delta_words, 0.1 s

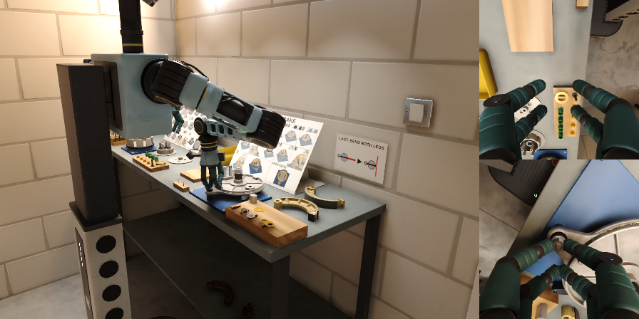R -91 460 1207, 10 99 -3, 30 0 95, 8, tips 19 -13 130, 19 11 131, -19 5 130, -19 -5 130. L -300 327 1526, -1 100 0, -81 0 -59, 32, tips 19 24 131, 19 -24 131, -19 -24 131, -19 23 131. Base. Camera 527, 0 29 96, 100 0 0

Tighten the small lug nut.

R left 2 up 1 near 4 cw 13 close 8t500519490i500471483m500475484r500525484 L right 0 tipaway 0t500501500i500500500m500499500r500501500 B500500500
